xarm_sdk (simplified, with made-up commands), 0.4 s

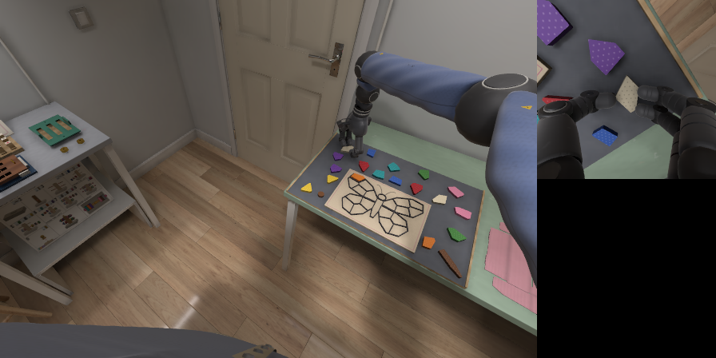R 989 62 15, 1 1 -100, 82 57 1, 29, tips 0 -27 158, 15 25 160, -15 25 160. Camera 130 32 716, 60 29 -75, 43 -90 0
arm.set_servo_cartesian([988.8, 62.5, 15.3, 179.4, -0.1, 124.5])
arm.set_gripper_position(161)
arm.move_thumb(0.0, -26.6, 158.5)
arm.move_index(15.2, 24.8, 160.4)
arm.move_middle(-15.2, 24.7, 160.0)

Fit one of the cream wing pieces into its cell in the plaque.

arm.set_servo_cartesian([988.9, 62.5, 16.4, 179.4, -0.1, 124.5])
arm.set_gripper_position(71)
arm.move_thumb(0.0, -24.4, 157.2)
arm.move_index(15.2, 20.8, 159.1)
arm.move_middle(-15.2, 20.6, 158.7)
